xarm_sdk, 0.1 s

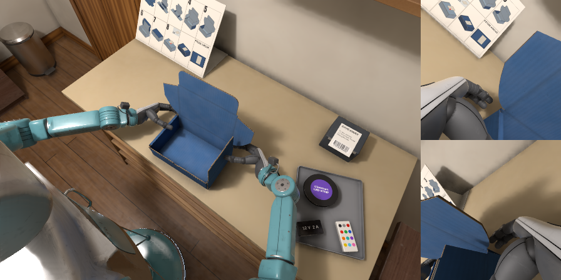R 555 -119 84, -26 95 -16, 85 15 -50, 82, tips 15 -1 124, 21 96 125, 4 96 125. L 538 132 63, 32 -93 -19, -87 -36 32, 83, tips 16 2 124, 21 -96 126, 4 -96 125. Base. Camera 207 -287 833, 39 29 -87, 61 -79 1
right.set_servo_cartesian([555.3, -118.8, 83.8, -107.5, -58.1, 30.5])
right.set_gripper_position(728)
right.move_thumb(14.6, -1.5, 124.0)
right.move_index(21.5, 95.7, 125.2)
right.move_middle(4.0, 95.8, 125.2)
left.set_servo_cartesian([538.1, 132.2, 63.1, 121.0, -68.1, -10.3])
left.set_gripper_position(734)
left.move_thumb(16.0, 2.1, 124.2)
left.move_index(20.9, -95.8, 125.6)
left.move_middle(4.2, -95.6, 124.9)
base.move(0.0, 0.0, 0.0)

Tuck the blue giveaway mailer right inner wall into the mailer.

right.set_servo_cartesian([552.0, -100.8, 91.0, -106.2, -57.9, 30.4])
right.set_gripper_position(734)
right.move_thumb(15.6, -2.5, 124.0)
right.move_index(21.4, 95.8, 125.2)
right.move_middle(4.1, 96.0, 125.2)
left.set_servo_cartesian([537.4, 133.2, 54.8, 123.6, -68.6, -12.7])
left.set_gripper_position(600)
left.move_thumb(2.5, -3.9, 123.4)
left.move_index(20.8, -95.3, 125.5)
left.move_middle(4.2, -95.8, 124.9)
